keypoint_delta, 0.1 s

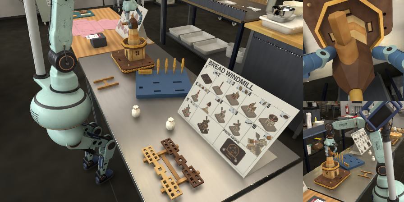R -119 429 1357, 11 99 8, 34 -11 93, 58, tips 0 -36 147, 32 19 147, -32 19 147. Base. Camera 690, 0 61 79, 100 0 0

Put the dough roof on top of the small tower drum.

R500481499495501487505498515t500491500i506504500m493504500 B500500500
